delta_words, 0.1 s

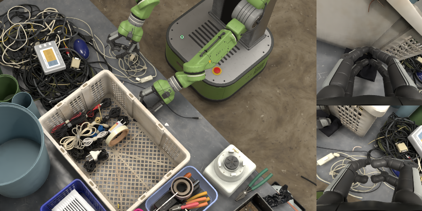R -135 1701 970, -44 74 -51, -90 -33 29, 0, tips 0 0 147, 18 11 108, -18 11 108, -18 -11 108. L -55 1756 775, -82 35 -44, -57 -50 66, 0, tips 18 4 148, 18 -7 148, -18 -8 148, -18 7 148. Camera 1795, 1 91 41, 100 -1 0

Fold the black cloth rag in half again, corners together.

R right 0i500500500m500500500r500500500 L right 5 up 4 near 4t500486493i500521490m500520491r500480490
